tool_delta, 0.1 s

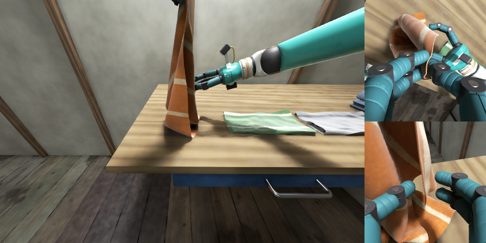R 39 115 417, -93 34 16, 17 0 98, 24, tips 0 -21 146, 12 20 146, -12 20 146. L -5 -94 364, 14 96 24, 85 -24 47, 0, tips 0 6 146, 12 -3 147, -12 -5 146. Base. Head 0 32. Camera 1067, 0 53 85, 100 0 0

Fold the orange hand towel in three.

R500500506500500500501t500500500i500500500m500500500 L500500500t500485492i500512494m500510495 B500500500 E500500
